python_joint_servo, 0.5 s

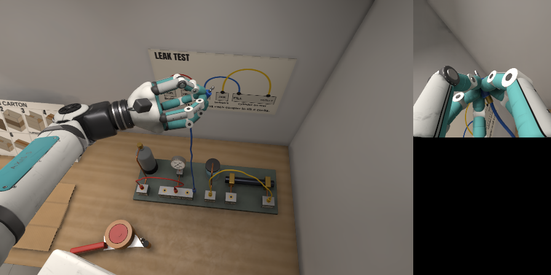R joints -21 -11 127 -98 74 -63, 549 -63 687, 64 -77 0, 1 0 -100, 14, tips 0 -13 142, 9 -3 140, 13 10 143, -13 10 143, -9 -3 140. Torso joints 788. Base. Camera 235 -199 1069, 49 19 -85, 37 -93 0
arm.servo_j([-0.375, -0.187, 2.209, -1.712, 1.290, -1.093])
arm.gripper.move(0.014)
arm.move_thumb(0.000, -0.013, 0.142)
arm.move_index(0.009, -0.003, 0.140)
arm.move_middle(0.013, 0.010, 0.143)
arm.move_ring(-0.013, 0.010, 0.143)
arm.move_little(-0.009, -0.003, 0.140)
torso.move(0.788)
base.move(0.000, 0.000, 0.000)

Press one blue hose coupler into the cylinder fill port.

arm.servo_j([-0.356, -0.258, 2.328, -1.701, 1.311, -1.050])
arm.gripper.move(0.001)
arm.move_thumb(0.000, -0.011, 0.141)
arm.move_index(0.006, -0.002, 0.138)
arm.move_middle(0.004, 0.005, 0.138)
arm.move_ring(-0.003, 0.005, 0.138)
arm.move_little(-0.007, -0.003, 0.139)
